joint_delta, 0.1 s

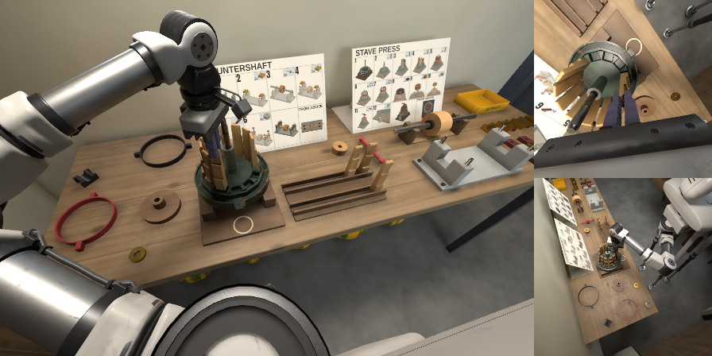R joints -61 106 70 117 68 100 59, 641 -8 1069, 1 0 -100, -87 50 -1, 7. Torso joints 629. Base. Camera 245 -20 1416, 63 -17 -76, -26 -96 0

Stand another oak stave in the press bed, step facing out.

R499493513510508492492493 B500500500
